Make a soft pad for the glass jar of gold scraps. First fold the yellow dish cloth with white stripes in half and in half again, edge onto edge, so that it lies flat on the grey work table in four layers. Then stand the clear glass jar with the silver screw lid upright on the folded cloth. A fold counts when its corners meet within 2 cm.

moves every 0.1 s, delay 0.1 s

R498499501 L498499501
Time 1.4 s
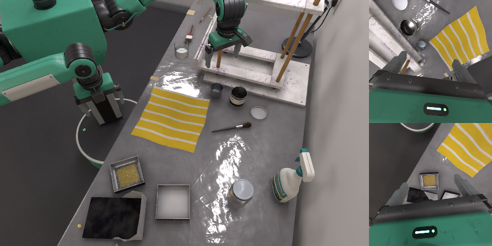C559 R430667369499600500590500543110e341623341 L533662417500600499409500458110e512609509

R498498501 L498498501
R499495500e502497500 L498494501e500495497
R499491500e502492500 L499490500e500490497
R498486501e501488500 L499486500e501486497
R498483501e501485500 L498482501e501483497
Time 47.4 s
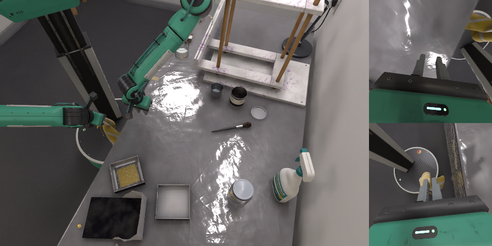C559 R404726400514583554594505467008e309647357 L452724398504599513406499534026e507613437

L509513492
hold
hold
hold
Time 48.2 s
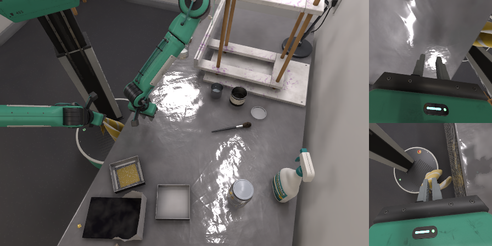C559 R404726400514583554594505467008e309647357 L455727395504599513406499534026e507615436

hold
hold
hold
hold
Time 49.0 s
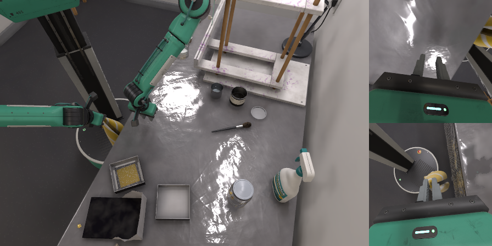C559 R404726400514583554594505467008e309647357 L455727395504599513406499534026e507615436

hold
hold
hold
hold
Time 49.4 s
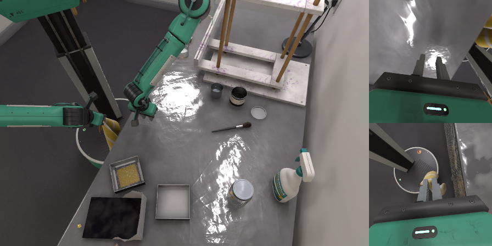C559 R404726400514583554594505467008e309647357 L455727395504599513406499534026e507615436

hold
hold
hold
hold
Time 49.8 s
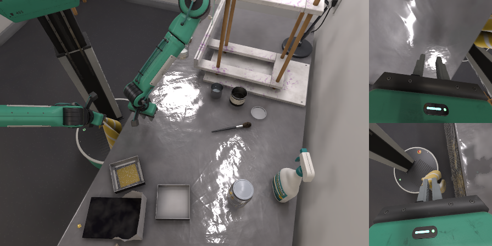C559 R404726400514583554594505467008e309647357 L455727395504599513406499534026e507615436

hold
hold
hold
hold
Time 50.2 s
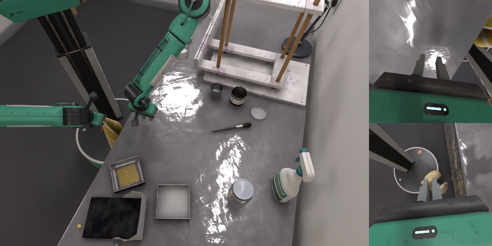C559 R404726400514583554594505467008e309647357 L455727395504599513406499534026e507615436

hold
hold
hold
hold
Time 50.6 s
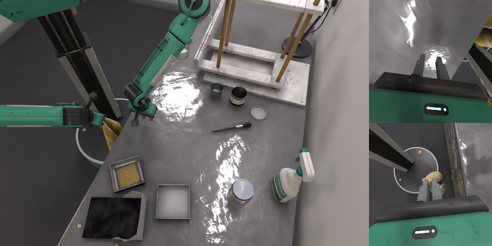C559 R404726400514583554594505467008e309647357 L455727395504599513406499534026e507615436

hold
hold
hold
hold
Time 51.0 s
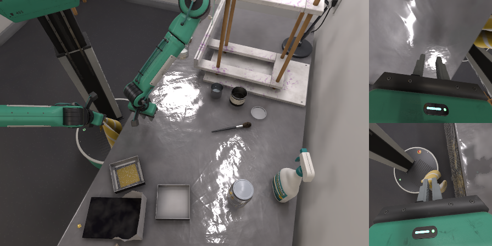C559 R404726400514583554594505467008e309647357 L455727395504599513406499534026e507615436

hold
hold
hold
hold
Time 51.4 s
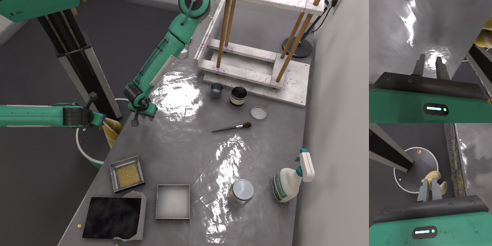C559 R404726400514583554594505467008e309647357 L455727395504599513406499534026e507615436

hold
hold
hold
hold
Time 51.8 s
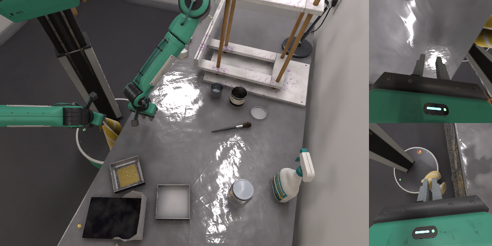C559 R404726400514583554594505467008e309647357 L455727395504599513406499534026e507615436

hold
hold
hold
hold
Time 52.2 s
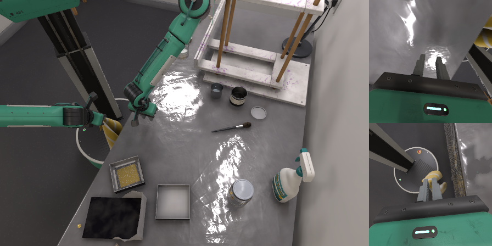C559 R404726400514583554594505467008e309647357 L455727395504599513406499534026e507615436

hold
hold
hold
hold
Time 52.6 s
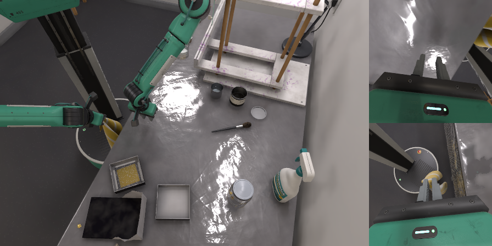C559 R404726400514583554594505467008e309647357 L455727395504599513406499534026e507615436

hold
hold
hold
hold
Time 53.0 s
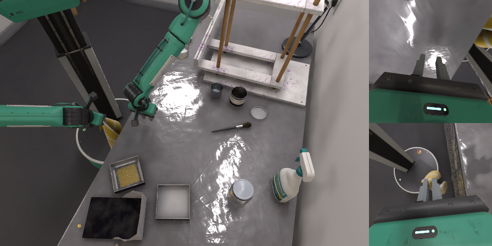C559 R404726400514583554594505467008e309647357 L455727395504599513406499534026e507615436

hold
hold
hold
R498488501499500500500 L502496500500500500504
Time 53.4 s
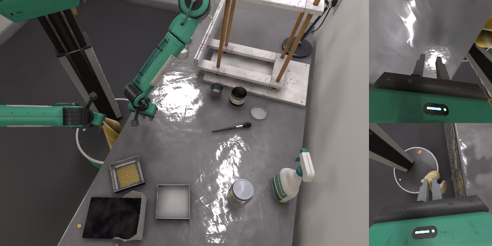C559 R404726400514583554594505467008e309647357 L455727395504599513406499534026e507615436

R498475501 L507492499
R498465501498501499500 L511488498
R498460501498501499500 L513487498
R498455501498500499500 L515486497
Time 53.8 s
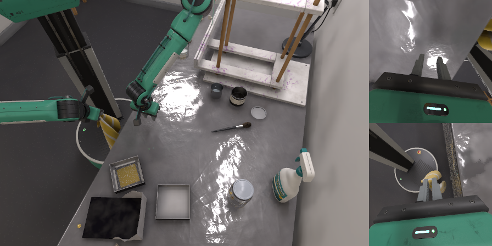C559 R403710400516584552594503466008e306642353 L460723394504599513406499534030e509611438

R498454500498500500500 L516486497
R498454501498500500500 L516486497
R498454501498500500500 L517486497500500499500
R498454501498500500500 L518485496
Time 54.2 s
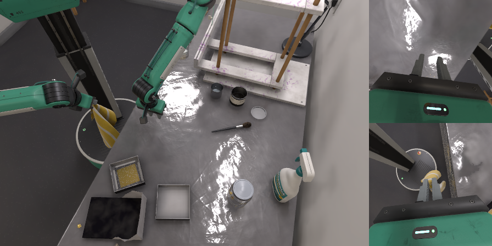C559 R403693400516586549594501466008e304634348 L466718393504599513406500534030e512607442

R498454501498500500500 L518485496e506486504
R499454500 L518485496
R499453500499500500500 L520485496
R500454500498500500500 L521485496
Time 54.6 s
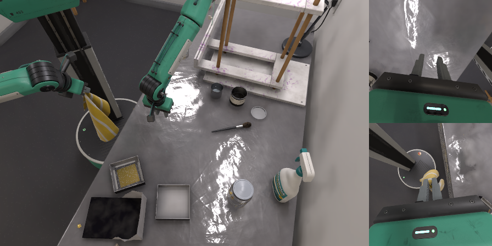C559 R403674399517587546594500466008e305626343 L475711391505599513406500534030e515602445

R501454500498500500500 L523485495
R505455498498500500500 L525485494
R510457495498500501500 L527485493
R520464491 L525487494
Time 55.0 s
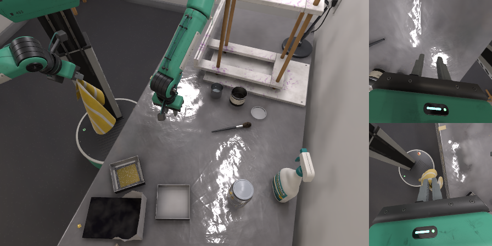C559 R405655398516589543594499465008e310617338 L486705388505599513406500534030e518597449

R530471487499500501500 L522489494
R536480485498500500500 L519491494
R539485483498500500500 L516492495
R539491483 L513494497e500496498
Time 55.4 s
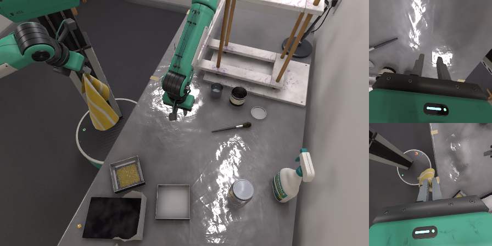C559 R422645390515590541594500466008e325610337 L496702386505599513406500534030e519595451

R539493484499500500500 L510495497
R534495485498500500500 L507496497
R529497487 L506497498
R523499490 L504497499
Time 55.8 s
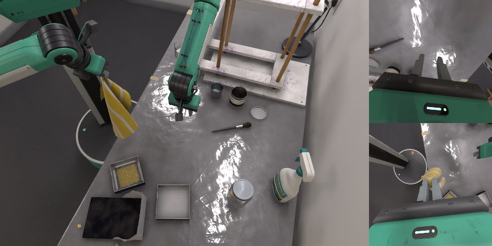C559 R436644385514590540594500466008e338607339 L499701384505599513406500534030e519594451

R517500492 L502498499
R509499496
R502499499
hold
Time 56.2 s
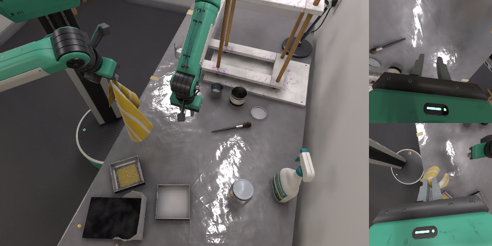C559 R441644383515590540594500466008e342607340 L500701384505599513406500534030e519594451

R498499501499500500500 L499498501
R498499501
hold
hold
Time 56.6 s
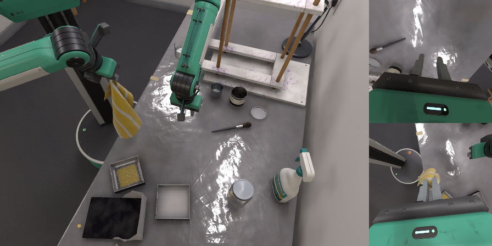C559 R441644383515591539594500466008e343606340 L500700384505599513406500534030e519594451

R497499501
hold
hold
hold
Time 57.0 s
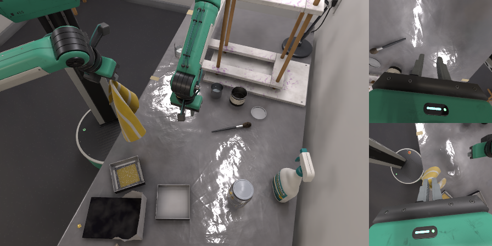C559 R441644383515591539594500466008e342606340 L500700384505599513406500534030e519594451

hold
hold
hold
hold
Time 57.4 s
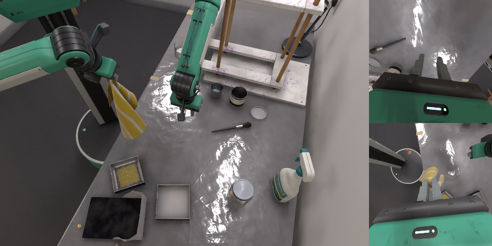C559 R441644383515591539594500466008e342606340 L500700384505599513406500534030e519594451

hold
hold
hold
hold
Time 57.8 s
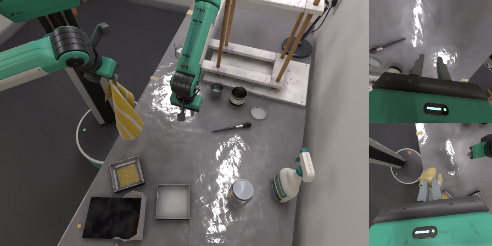C559 R441644383515591539594500466008e342606340 L500700384505599513406500534030e519594451

hold
hold
hold
hold
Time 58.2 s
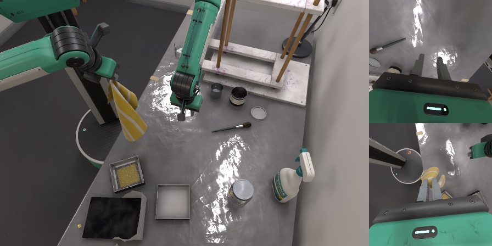C559 R441644383515591539594500466008e342606340 L500700384505599513406500534030e519594451

hold
hold
hold
hold
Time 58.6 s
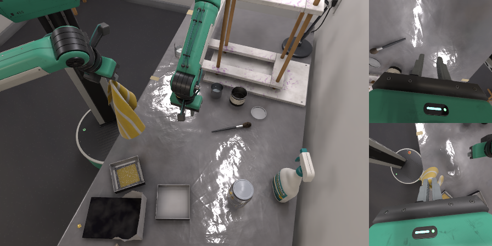C559 R441644383515591539594500466008e342606340 L500700384505599513406500534030e519594451

hold
hold
hold
hold
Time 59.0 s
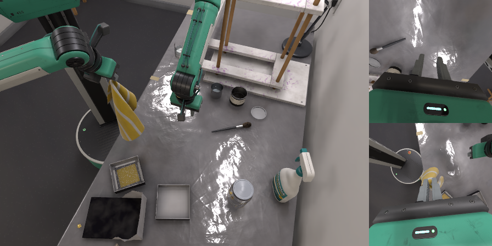C559 R441644383515591539594500466008e342606340 L500700384505599513406500534030e519594451

hold
hold
hold
hold
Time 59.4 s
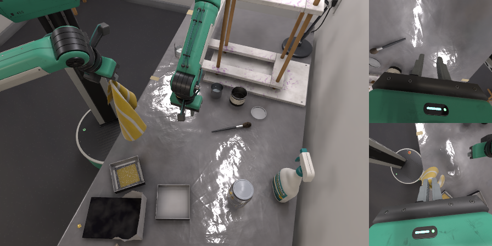C559 R441644383515591539594500466008e342606340 L500700384505599513406500534030e519594451

hold
hold
hold
hold
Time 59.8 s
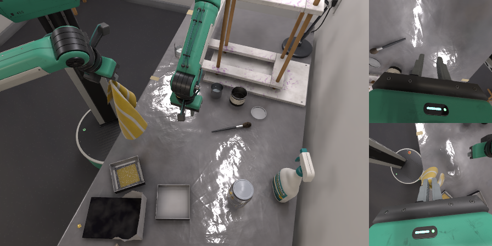C559 R441644383515591539594500466008e342606340 L500700384505599513406500534030e519594451

hold
hold
hold
hold
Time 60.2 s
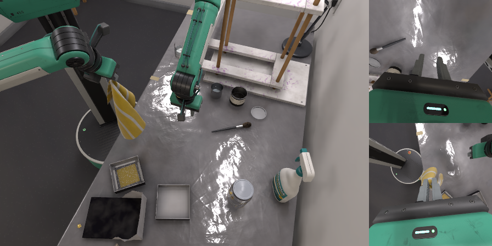C559 R441644383515591539594500466008e342606340 L500700384505599513406500534030e519594451

hold
hold
hold
hold
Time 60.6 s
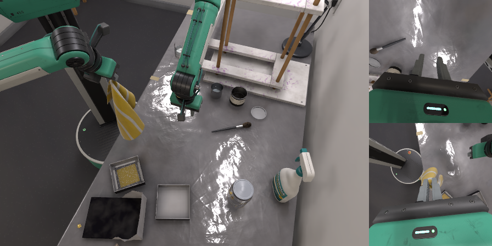C559 R441644383515591539594500466008e342606340 L500700384505599513406500534030e519594451

hold
hold
hold
hold
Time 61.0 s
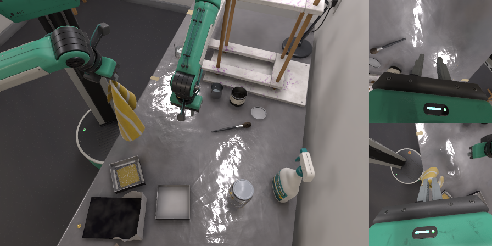C559 R441644383515591539594500466008e342606340 L500700384505599513406500534030e519594451

hold
hold
hold
hold
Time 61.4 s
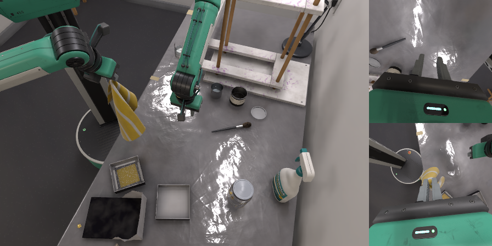C559 R441644383515591539594500466008e342606340 L500700384505599513406500534030e519594451

hold
hold
hold
hold
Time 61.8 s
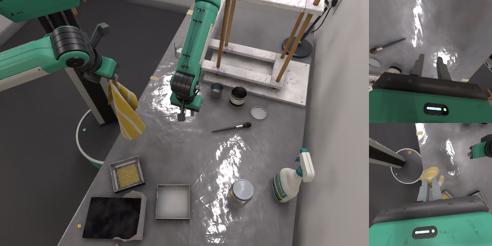C559 R441644383515591539594500466008e342606340 L500700384505599513406500534030e519594451

hold
hold
hold
hold
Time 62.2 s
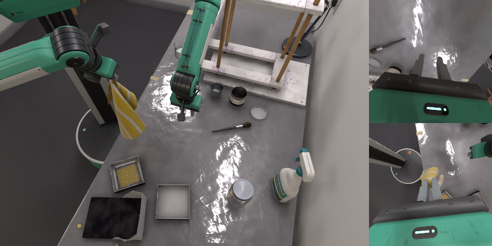C559 R441644383515591539594500466008e342606340 L500700384505599513406500534030e519594451

hold
hold
hold
hold
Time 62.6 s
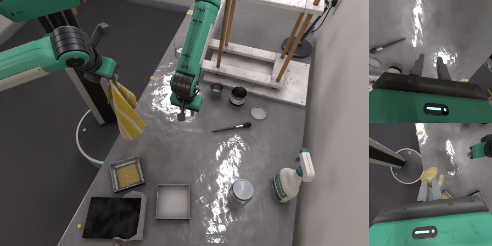C559 R441644383515591539594500466008e342606340 L500700384505599513406500534030e519594451

hold
hold
hold
hold
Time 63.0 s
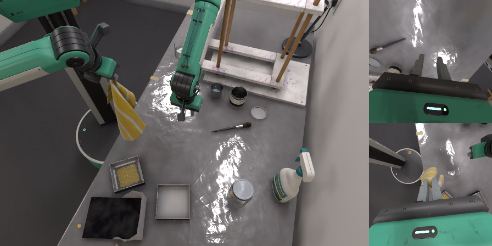C559 R441644383515591539594500466008e342606340 L500700384505599513406500534030e519594451

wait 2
R498499500499504500500 L495498498501495503525
R498499500499508501500 L490497496501490505500
R498499501498512502500 L486496494502486507500
R498498501498514502500 L484496493503484508500
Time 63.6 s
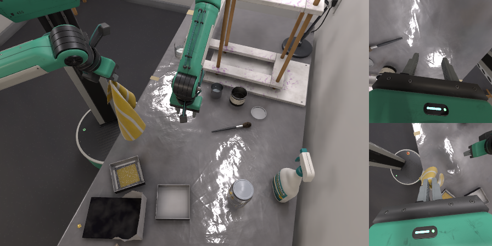C559 R441644383517592536590501456008e341606339 L497700382497599515403494522055e519595451

R499498501498515502500 L483496492505481509500
R499498500498516502500 L482497492506480510500e493509487
R499498501497517502500 L481497491507479510500e493507488
R498498501498518501500 L480497491507479510500
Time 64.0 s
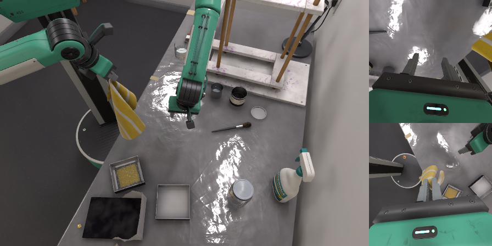C559 R441644383522594527575501434008e340604338 L489699378475595520403477488055e517598447

R498498501498518500500 L479497491509480509500
R498498500498517500500 L479497492510481509500
R498498501499517500500 L479498492511481509500
R499499501499517500500 L480499492511482508500
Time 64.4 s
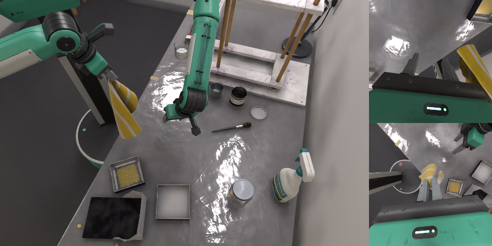C559 R441643383528594519555500417008e339603338 L481698374456587524415469457055e514603442

R499499501499517500500 L479499492512482508500
R499498501499517499500 L478500492513482508500
R498498500500517498500 L478500493514483508500e485514482
R498498500500517498500 L477500493515484508500
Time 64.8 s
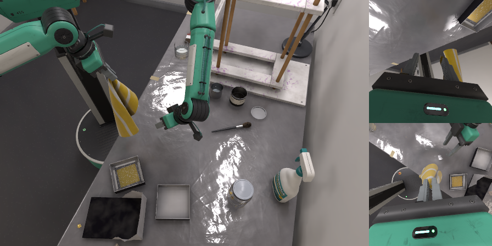C559 R441643383533594510532499405007e339603338 L473698370439575527434471431055e509609437

R498498500500517498500 L477501493516485508500
R499499501500517498493 L477502493517485507500
R499499501500517497500 L477501493517486507500
R499498501501517496500 L478501493516487507500
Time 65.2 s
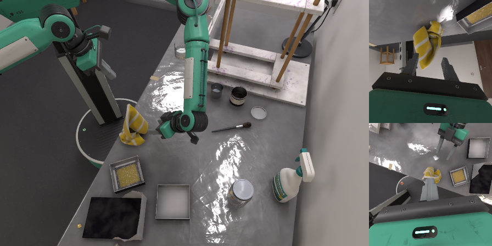C559 R441643382537593502510499401000e339604338 L465699367427562529451482415055e502616431

R498498501501511497500 L484502496512492505500
R498499501500504499500 L492500499
R499499501
hold
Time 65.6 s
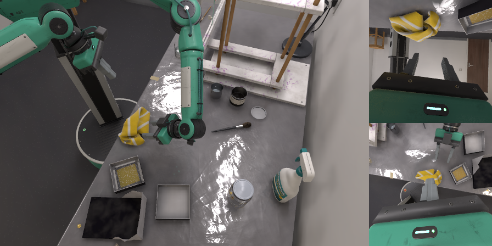C559 R441642383540592499500499400000e339606338 L461700365422555530458489410055e498620428

R499499501 L499499501500500500500
hold
R496502501500499500540
R491514505499492501540
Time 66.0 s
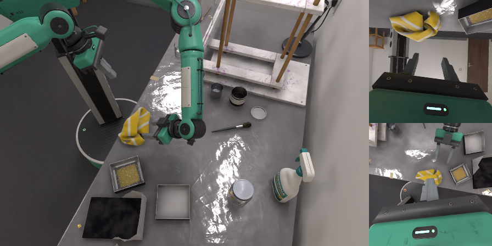C559 R441643383540592499501499400000e338606338 L461700365422555530458489410055e498620428

R486528509498485502540
R482539512497479502540
R480545513497476501530
R480547513498475501500
